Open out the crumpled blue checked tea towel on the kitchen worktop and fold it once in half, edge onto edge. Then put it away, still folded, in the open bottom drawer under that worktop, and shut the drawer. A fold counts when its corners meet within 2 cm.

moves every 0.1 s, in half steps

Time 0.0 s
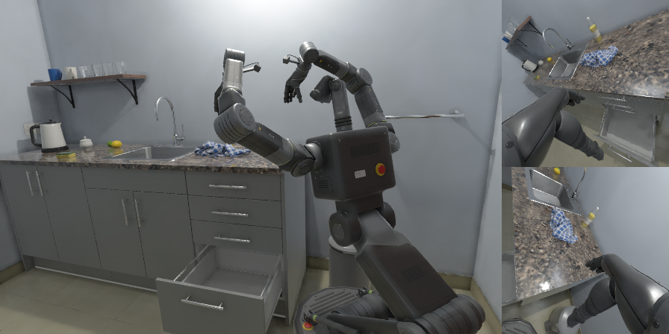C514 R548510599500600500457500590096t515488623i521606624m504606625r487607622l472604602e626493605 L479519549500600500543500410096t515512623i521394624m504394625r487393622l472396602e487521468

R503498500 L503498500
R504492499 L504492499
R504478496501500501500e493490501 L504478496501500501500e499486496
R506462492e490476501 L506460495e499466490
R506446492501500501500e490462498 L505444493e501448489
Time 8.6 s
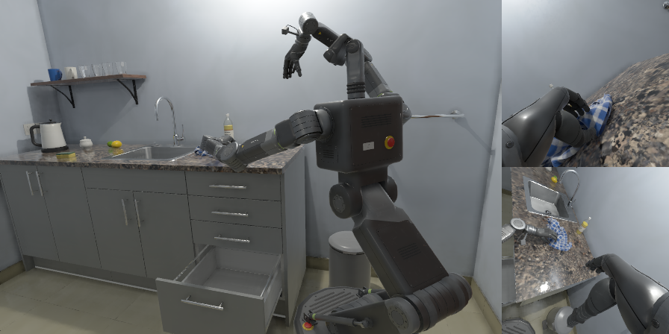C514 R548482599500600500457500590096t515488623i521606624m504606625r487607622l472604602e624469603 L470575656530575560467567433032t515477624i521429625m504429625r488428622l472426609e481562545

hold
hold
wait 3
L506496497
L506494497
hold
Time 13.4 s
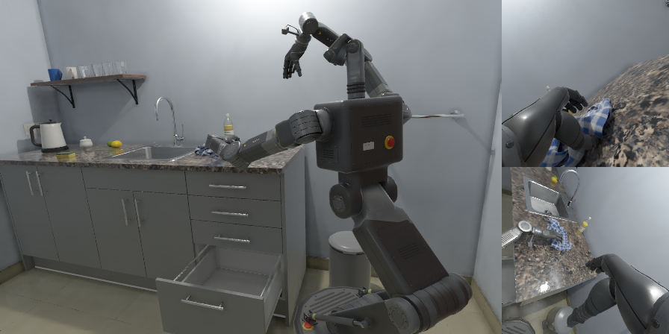C514 R548482599500600500457500590096t515488623i521606624m504606625r487607622l472604602e624469603 L475575662530575560467567433061t514491625i521415626m504415625r488414622l472412609e484561550

Lt501499499
L504498499t500498500m500505500r500505500l500504500
L504496496t500497500i500505500m500505500r500505500l500504500
Lt500496500i500505500m500505500r500505500l500504500
L503496494i500505500m500505500r500505500l500504500
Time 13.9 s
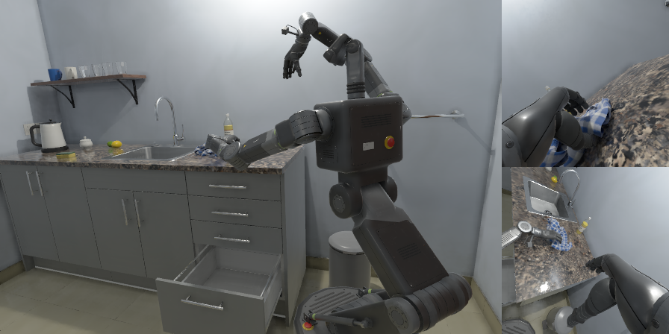C514 R548482599500600500457500590096t515488623i521606624m504606625r487607622l472604602e624469603 L475575662530575560466567433049t515488625i521423626m504423625r488423622l472420609e484562549

L504496496t500496500i500505500m500505500r500505500l500504500
L504496496t500495500i500506500m500505500r500505500l500504500
Lt500495500i500506500m500505500r500505500l500504500
L504496496t500495500i500506500m500505500r500505500l500504500
L504498496t500495500i500506500m500505500r500505500l500505500
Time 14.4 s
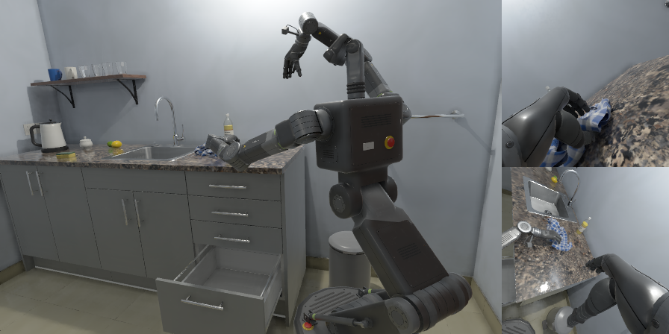C514 R548482599500600500457500590096t515488623i521606624m504606625r487607622l472604602e624469603 L475575661530574560467567433036t515482625i521430626m504430625r488430622l472425609e483562548

L503498494t500495500i500506500m500505500r500505500l500505500
Lt500494500i500506500m500505500r500505500l500505500
L504496496t500494500i500506500m500505500r500505500l500505500
Lt500494500i500506500m500505500r500505500l501506500
L504496496t500494500i500506500m500505500r500505500l501506500
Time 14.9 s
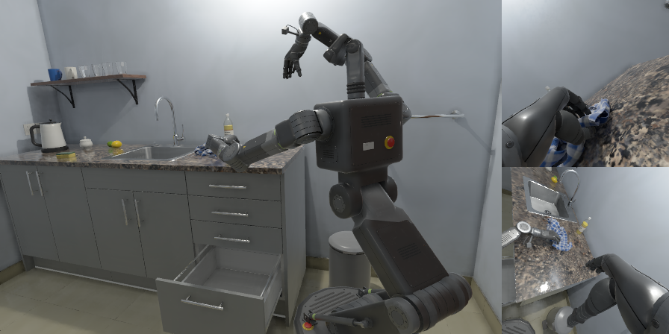C514 R548482599500600500457500590096t515488623i521606624m504606625r487607622l472604602e624469603 L476575660530574560467567433017t515473625i521441626m504439625r488438622l472434609e483563547

L504496496t500494500i500506500m500505500r500505500l500506500
Lt500494500i500507500m500505500r500506500l500506500
Lt500494500i500507500m500506500r500506500l500506500
Lt500494499i500507498m500506499r500506500l500506500
Lt500494500m500506500r500506500l500506500
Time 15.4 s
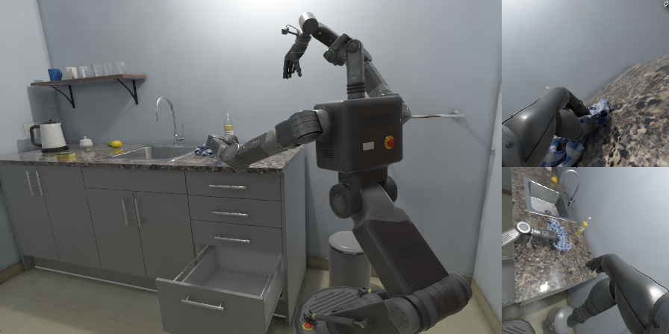C514 R548482599500600500457500590096t515488623i521606624m504606625r487607622l472604602e624469603 L476575660530575560467567433002t515465625i521449626m504446626r487446622l472443610e483563547

Lt500493500i500504499m500505500r500506500l500506500
Lt500493499m500505500l500505500
Lt500488496i499507498m500504498r500503499
Lt501480492i498512495m500507496
Lt502473489i498515494m501508496
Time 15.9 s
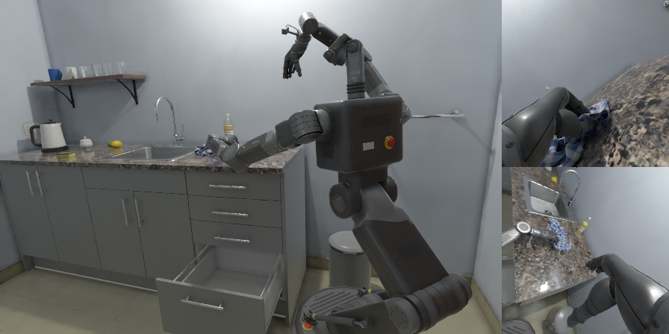C514 R548482599500600500457500590096t515488623i521606624m504606625r487607622l472604602e624469603 L476575660530574560467567433000t515463625i522449626m503451626r487453622l472451610e483563547

hold
hold
Li494511495
hold
hold
Li495512495m500508495
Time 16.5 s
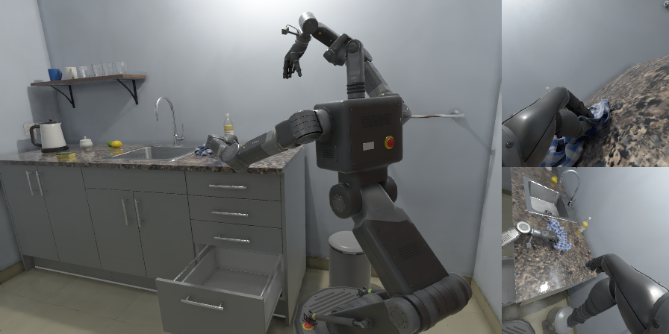C514 R548482599500600500457500590096t515488623i521606624m504606625r487607622l472604602e624469603 L476575660530574560467567433000t513461625i524451625m504450627r487453621l472451610e483563547

Lm500509495
L503484494
L502462487
L501444480e477482478
L501436477
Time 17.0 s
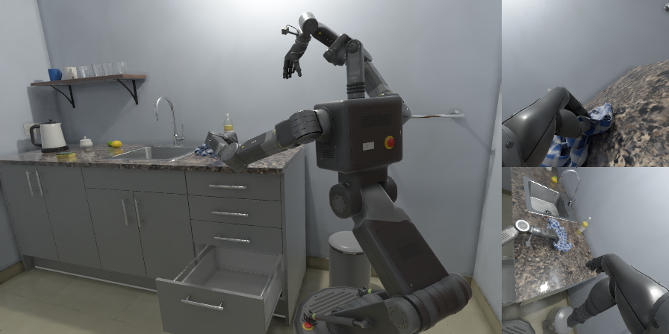C514 R548482599500600500457500590096t515488623i521606624m504606625r487607622l472604602e624469603 L476570658530575560467567433000t509462624i517449626m502449627r487453621l472451610e480562545

L504438475
L503438473
L501440472
L501440472
L504456478
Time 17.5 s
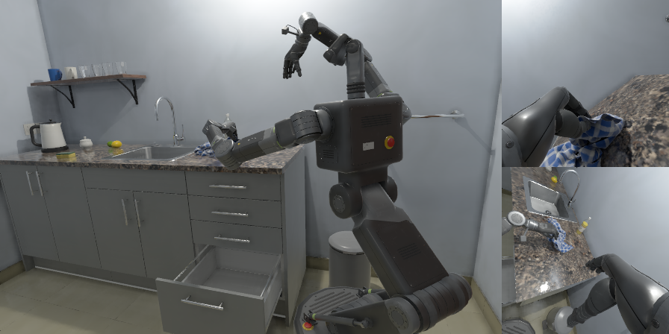C514 R548482599500600500457500590096t515488623i521606624m504606625r487607622l472604602e624469603 L476557653529575560467567433000t509462624i517449626m502449627r487453621l472451610e475557539

L505476487
hold
hold
hold
hold
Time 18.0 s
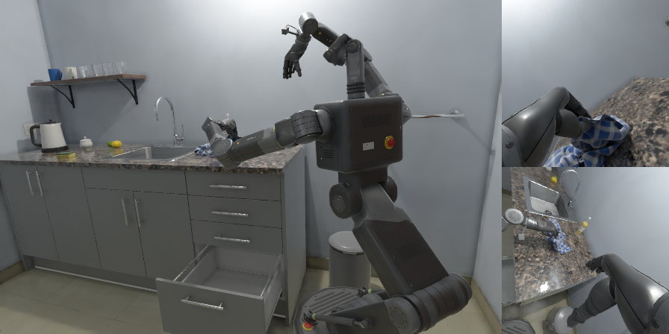C514 R548482599500600500457500590096t515488623i521606624m504606625r487607622l472604602e624469603 L476553650530574560467567433000t509462624i517449626m502449627r487453621l472451610e474557538

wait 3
L501494499
L503472494501498499500
L505444487504496499500
L507412480507494499500i502515494e481468482
L507392475509494498500e480460481
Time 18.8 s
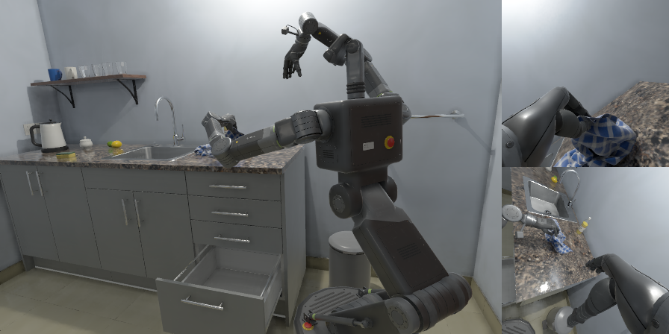C514 R548482599500600500457500590096t515488623i521606624m504606625r487607622l472604602e624469603 L476544649529573562469568434000t509462624i517449625m502449627r487453621l472451610e472554536

L507378472509494495500e481454485
L508374473509494495500e485454489
L508372473510494496500
L508372473509494498500
L508372471510494496500
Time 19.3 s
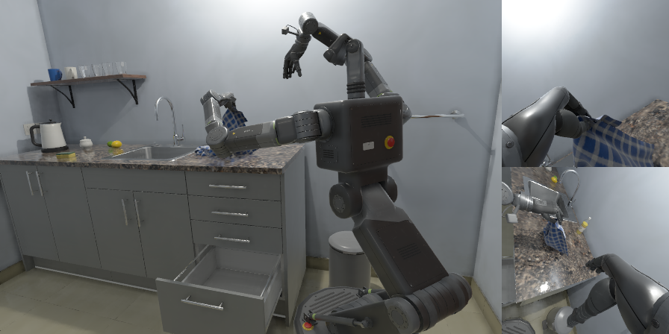C514 R548482599500600500457500590096t515488623i521606624m504606625r487607622l472604602e624469603 L477514643528567569474574438000t509462624i517449625m502449627r487453621l472451610e469542533

L510372469510492496500
L510372466510492496500e493444495
L511372465510492496500e495440494
L511374465511490498500
L513372464511490498500
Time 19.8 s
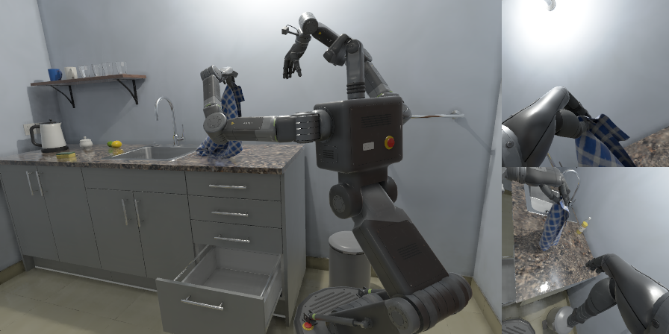C514 R548482599500600500457500590096t515488623i521606624m504606625r487607622l472604602e624469603 L478484635525560576481580443000t509462624i517449625m502449627r487453621l472451610e467529532

L514372462511490498500
L515376460511490498500
L515376460511488498500
L515376460511488498500e513430499
L516380461511488498500e516432499
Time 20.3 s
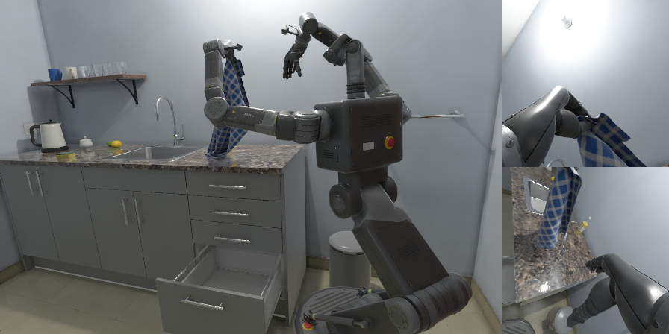C514 R548482599500600500457500590096t515488623i521606624m504606625r487607622l472604602e624469603 L481453626519553583488585449000t509462624i517449625m502449627r487453621l472451610e470514533

L513394464510490499500e517438501
L511412471509492498500e517450504
L509432478507494499500e514460503
L508462488e507478496
Le503490497
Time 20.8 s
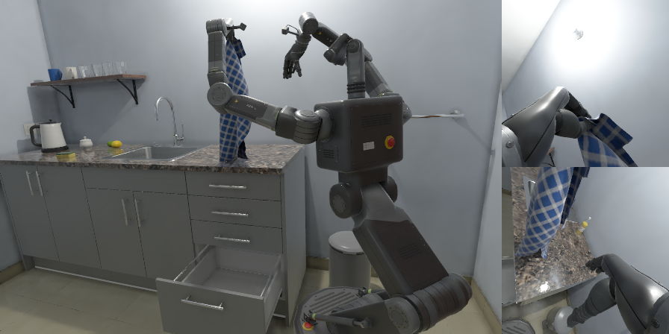C514 R548482599500600500457500590096t515488623i521606624m504606625r487607622l472604602e624469603 L482434620515547587492588454000t509462624i517449625m502449627r487453621l472451610e473502533

hold
hold
hold
hold
hold
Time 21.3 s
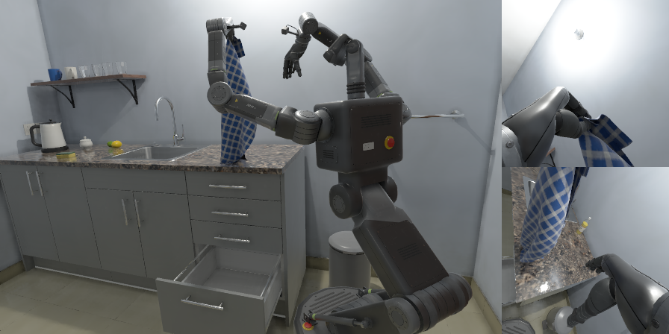C514 R548482599500600500457500590096t515488623i521606624m504606625r487607622l472604602e624469603 L482434620514547587492588454000t509462624i517449625m502449627r487453621l472451610e473502533

hold
hold
L506496497
L506496497
hold
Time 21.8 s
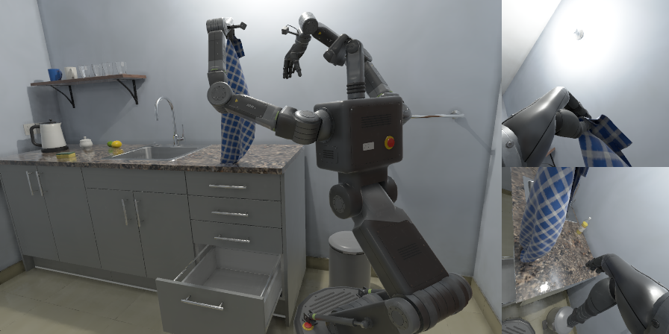C514 R548482599500600500457500590096t515488623i521606624m504606625r487607622l472604602e624469603 L483434620514547587492588454000t509462624i517449625m502449627r487453621l472451610e473502533

hold
hold
hold
hold
hold
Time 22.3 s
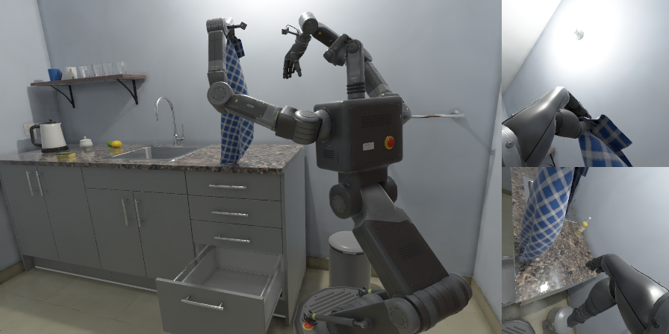C514 R548482599500600500457500590096t515488623i521606624m504606625r487607622l472604602e624469603 L483434620514547587492588454000t509462624i517449625m502449627r487453621l472451610e473502533

hold
hold
hold
hold
hold
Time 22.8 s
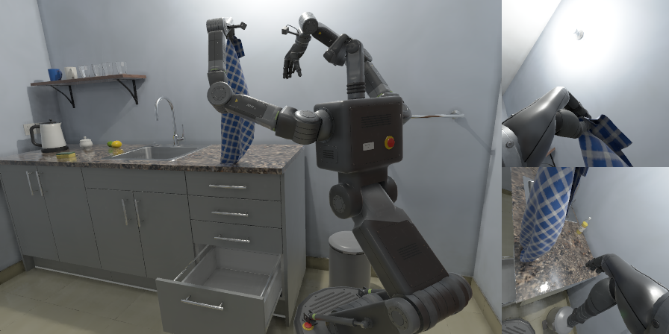C514 R548482599500600500457500590096t515488623i521606624m504606625r487607622l472604602e624469603 L483434620514547587492588454000t509462624i517449625m502449627r487453621l472451610e473502533

hold
hold
hold
hold
hold
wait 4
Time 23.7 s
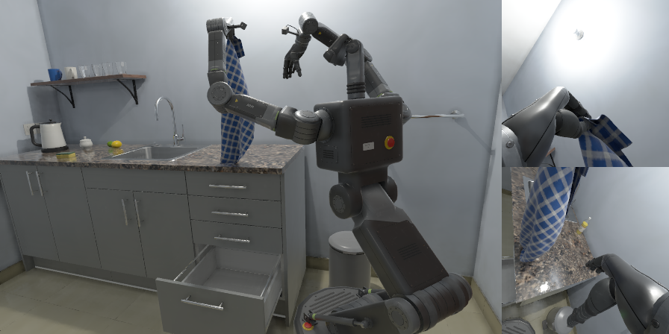C514 R548482599500600500457500590096t515488623i521606624m504606625r487607622l472604602e624469603 L483434620514547587492588454000t509462624i517449625m502449627r487453621l472451610e473502533

hold
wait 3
R503500497499500501500
R503502494496500501500
R503506492493500501500e501500501
R502510487487502501500e503498500
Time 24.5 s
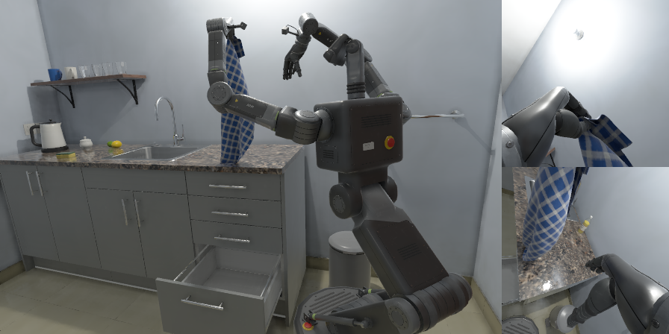C514 R548483598500600497457503590096t515488623i521606624m504606625r487607622l472604602e624470603 L483434620514547587492588454000t509462624i517449625m502449627r487453621l472451610e473502533

R501516483484502501500e504500502
R501520480480502502500e503502503
R501524477477504502500e504502504
R501524472473506500500e505504506
R504524466467506500500e505502506
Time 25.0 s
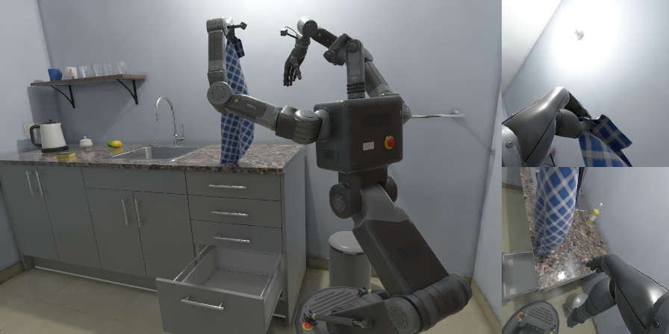C514 R547489591499598478460520590096t515488623i521606624m504606625r487607622l472604602e626470604 L483434620514547587492588454000t509462624i517449625m502449627r487453621l472451610e473502533

R505526461465508500500e507504507
R505526458459512500500e508504506
R505526452456514497500e507504507
R508524449452516495500e508504509
R510518445448520493500e511504509
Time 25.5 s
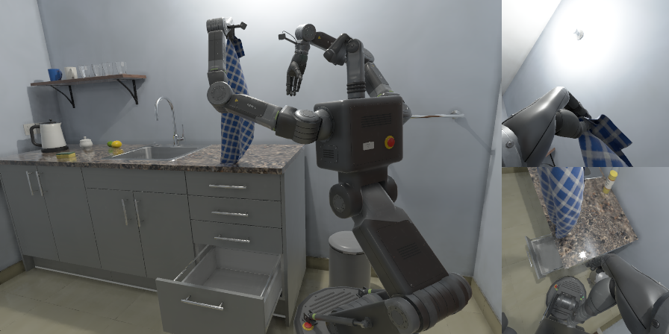C514 R548495579496584445470551580096t515488623i521606624m504606625r487607622l472604602e628471606 L483434620514547587492588454000t509462624i517449625m502449627r487453621l472451610e473502533

R510512445444524492500e511506509
R510506442441528489500e511508509
R510498442438530486500e511506509
R510490442434532481500e514508512
R505480446432536476500e511508512
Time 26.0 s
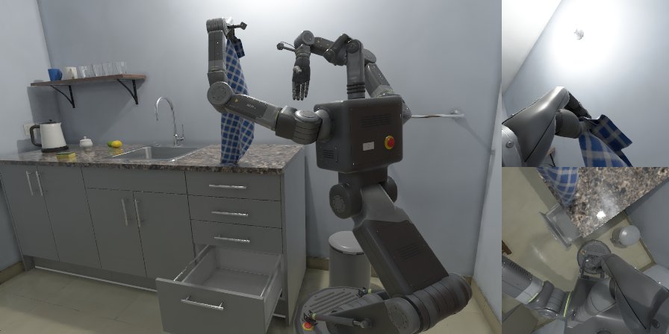C514 R549494564485547413496588548096t515488623i521606624m504606625r487607622l472604602e631472608 L483434620514547587492588454000t509462624i517449625m502449627r487453621l472451610e473502533

R505472452428538471500e511508512
R500462459426540467500e514508512
R497454467425542463500e516508512
R494448478423542457500e515508511
R488442492419542452500e516512512
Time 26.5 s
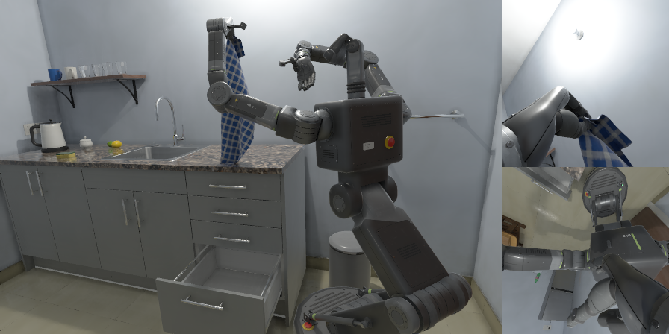C514 R546482556459497409531594483096t515488623i521606624m504606625r487607622l472604602e635474611 L483434620514547587492588454000t509462624i517449625m502449627r487453621l472451610e473502533

R481438506417542448500e515512513
R478436520415540445500e515512513
R474440534413536441500e516510512
R471444551412534439500e516512512
R467448565409530436500e516512512
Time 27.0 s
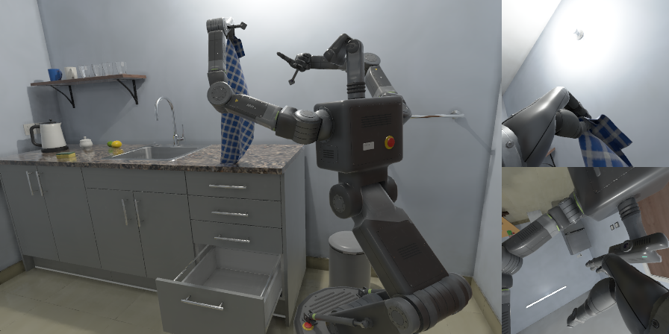C514 R538467565424470442548535420096t515488623i521606624m504606625r487607622l472604602e639476614 L483434620514547587492588454000t509462624i517449625m502449627r487453621l472451610e473502533

R468456578408526438500e518514514
R468466589406524439500e519512512
R469476599405520441500e519512512
R471488608401518442500e518512511
R475500612402514446500e519512509
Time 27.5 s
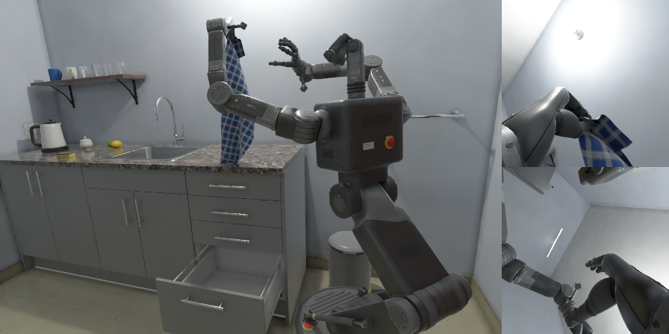C514 R529461589404484477528444422096t515488623i521606624m504606625r487607622l472604602e644479616 L483434620514547587492588454000t509462624i517449625m502449627r487453621l472451610e473502533

R479512617399510449500e519512509
R483520618400508453500e517512509
R489532616400508459500e518512508
R495540616401508463500e518512508
R501548610402506467500e520510507
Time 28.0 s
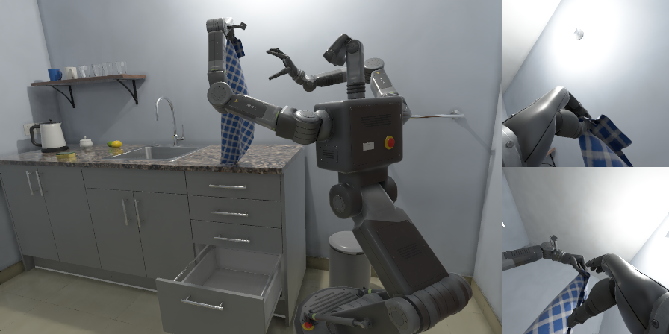C514 R525470619401507487494400492096t515488623i521606624m504606625r487607622l472604602e648482618 L482434620514547587492588454000t509462624i517449625m502449627r487453621l472451610e473502533

R507554605405504473500e517508506
R510560597409506477500e515508505
R514562590413506482500e515508505
R516566583416506485500e513508505
R519564574420506489500e511506503
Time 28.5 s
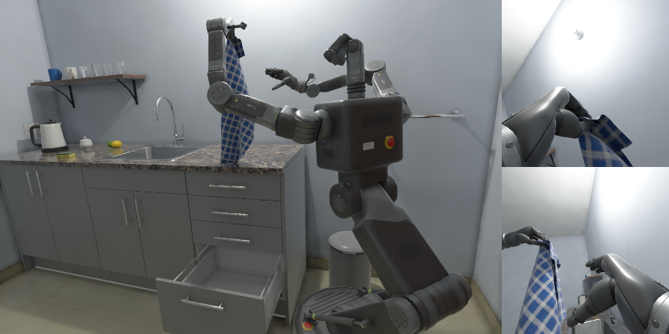C514 R527485641402511482480424562096t515488623i521606624m504606625r487607622l472604602e652484620 L483434620514547587492588454000t509462624i517449625m502449627r487453621l472451610e473502533

R523564566424508491500e513506502
R523560558431508493500e511508503
R523556549436506496500e510506502
R524554544443506497500e507504502
R521548535450508499500
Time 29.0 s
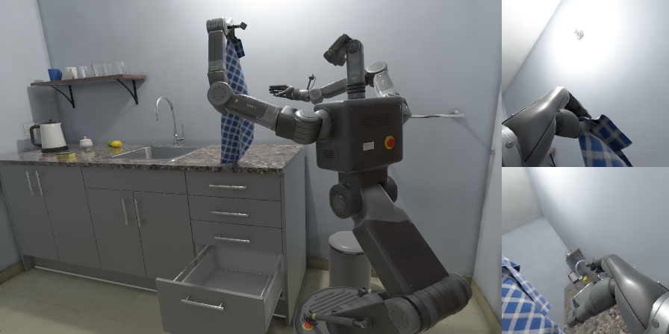C514 R532500654402505483482469593096t515488623i521606624m504606625r487607622l472604602e655486621 L483434620514547587492588454000t509462624i517449625m502449627r487453621l472451610e473502533

R519542529455508498500
R517538522462506500500
R516530518467504500500
R513524515474504502500
R511516512482504501500
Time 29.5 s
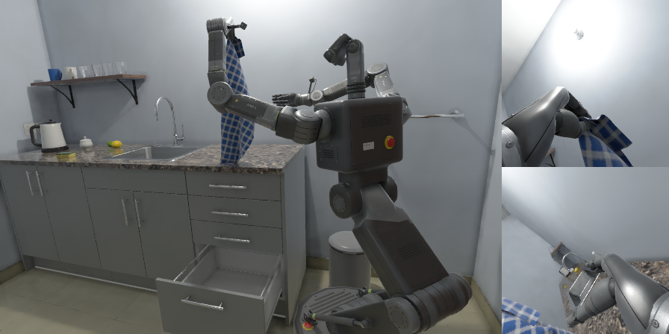C514 R535508660401500486486497599096t515488623i521606624m504606625r487607622l472604602e656487621 L483434620514547587492588454000t509462624i517449625m502449627r487453621l472451610e473502533

R508510506490502501500
hold
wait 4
R503496497
R504496496
R504496496
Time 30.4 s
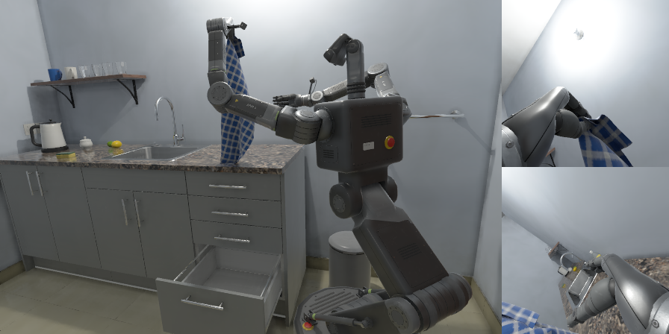C514 R536509660401500487487500599096t515488623i521606624m504606625r487607622l472604602e657488621 L483434620514547587492588454000t509462624i517449625m502449627r487453621l472451610e473502533

hold
hold
R502498487499494499500t500501501i500499501m500498500r500498500l500499501 L506502492501510499500
R501498477499488499500t500507501i500493501m500493500r500493500l500495503 L508506488501520499500
R500498470500482500500t500511501i500488501m500488500r500488500l500492504 L509508483503528497500
R499500469500482500500t500515501i500486501m500488500r500488500l500492504 L511508485501530499500
